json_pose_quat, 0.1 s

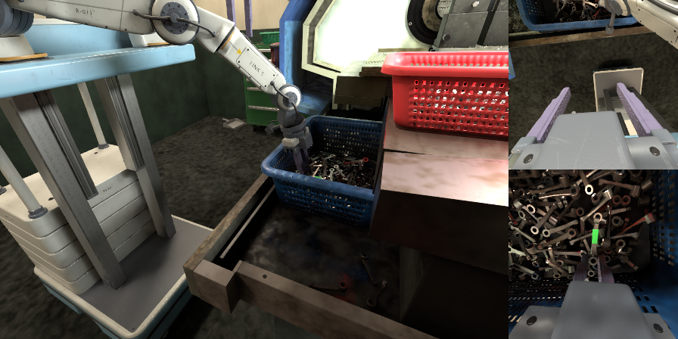R 781 190 723, 23 14 -96, -26 -95 -20, 15. L 554 254 1102, 0 0 -100, 0 -100 0, 80. Camera 944 -434 1113, -41 76 -51, 89 45 -5
{"right": {"position": [0.781, 0.190, 0.723], "rotation": [0.086, -0.981, 0.139, -0.104], "gripper": 0.015}, "left": {"position": [0.554, 0.254, 1.102], "rotation": [0.000, -1.000, 0.000, 0.000], "gripper": 0.080}}

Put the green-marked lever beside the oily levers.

{"right": {"position": [0.780, 0.191, 0.711], "rotation": [0.088, -0.981, 0.139, -0.105], "gripper": 0.000}}
